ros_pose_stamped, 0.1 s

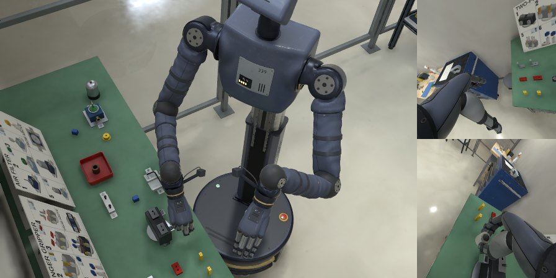R 526 -31 99, 1 0 -100, 66 75 0, 21, tips 16 29 124, 24 65 126, 5 64 125, -10 40 61, -21 39 56. L 554 199 304, 0 0 -100, -100 0 0, 96, tips 15 12 123, 21 -106 124, 4 -106 125, -13 -107 122, -28 -104 102. Base. Camera 1194 387 1658, -53 -27 -80, -48 88 2
right_pose: {position: {x: 0.5256, y: -0.0313, z: 0.0986}, orientation: {x: 0.355, y: 0.935, z: 0.001, w: 0.003}}
right_gripper: {position: 0.0208}
right_thumb: {thumb_x: 0.0163, thumb_y: 0.0291, thumb_z: 0.1241}
right_index: {index_x: 0.0239, index_y: 0.0653, index_z: 0.1259}
right_middle: {middle_x: 0.0051, middle_y: 0.0645, middle_z: 0.1252}
right_ring: {ring_x: -0.0097, ring_y: 0.0402, ring_z: 0.0613}
right_little: {little_x: -0.0207, little_y: 0.0392, little_z: 0.0559}
left_pose: {position: {x: 0.5543, y: 0.1990, z: 0.3043}, orientation: {x: 0.707, y: -0.707, z: 0.000, w: 0.001}}
left_gripper: {position: 0.0960}
left_thumb: {thumb_x: 0.0150, thumb_y: 0.0120, thumb_z: 0.1231}
left_index: {index_x: 0.0211, index_y: -0.1057, index_z: 0.1242}
left_middle: {middle_x: 0.0040, middle_y: -0.1062, middle_z: 0.1253}
left_ring: {ring_x: -0.0126, ring_y: -0.1069, ring_z: 0.1215}
left_little: {little_x: -0.0282, little_y: -0.1044, little_z: 0.1022}
base: {forward: 0.0000, left: 0.0000, turn_left: 0.000}

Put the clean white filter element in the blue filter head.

right_pose: {position: {x: 0.5115, y: -0.0599, z: 0.1454}, orientation: {x: 0.400, y: 0.917, z: 0.000, w: -0.001}}
right_gripper: {position: 0.0047}
right_thumb: {thumb_x: 0.0189, thumb_y: 0.0590, thumb_z: 0.1117}
right_index: {index_x: 0.0217, index_y: 0.0478, index_z: 0.1195}
right_middle: {middle_x: 0.0052, middle_y: 0.0496, middle_z: 0.1192}
right_ring: {ring_x: -0.0097, ring_y: 0.0402, ring_z: 0.0583}
right_little: {little_x: -0.0199, little_y: 0.0392, little_z: 0.0545}
left_pose: {position: {x: 0.5541, y: 0.1988, z: 0.3046}, orientation: {x: 0.707, y: -0.707, z: 0.000, w: 0.000}}
